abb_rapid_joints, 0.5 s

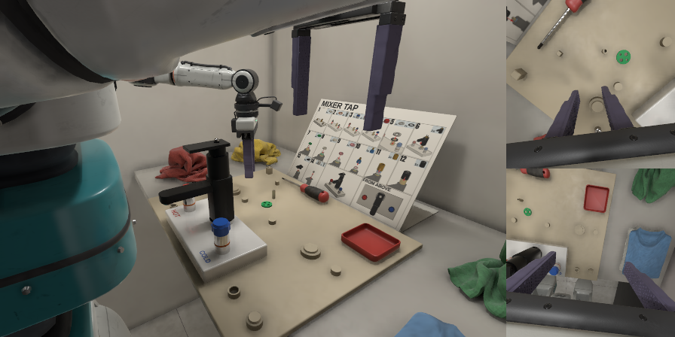R joints 99 30 -71 99 -77 112 -107, 423 -122 313, 0 0 -100, 0 -100 0, 128. L joints 82 47 -90 93 84 -83 9, 498 245 83, 1 -2 -100, -61 -79 1, 42. Torso joints 361. Base. Camera 117 -397 382, 49 79 -36, 85 -53 -2
T_ROB_R: MoveAbsJ [99.3,30.2,-71.0,99.3,-77.5,111.7,-107.2], vmax, fine, tool0;
T_ROB_R: g_MoveTo 128.0;
T_ROB_L: MoveAbsJ [82.1,46.7,-90.3,92.9,84.4,-82.9,9.1], vmax, fine, tool0;
T_ROB_L: g_MoveTo 42.0;
Set_torso [360.9];
Set_base [0.0,0.0,0.0];

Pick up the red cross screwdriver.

T_ROB_L: MoveAbsJ [82.0,36.4,-89.4,79.7,84.8,-82.3,-12.3], vmax, fine, tool0;
Set_base [-0.2,0.0,0.0];
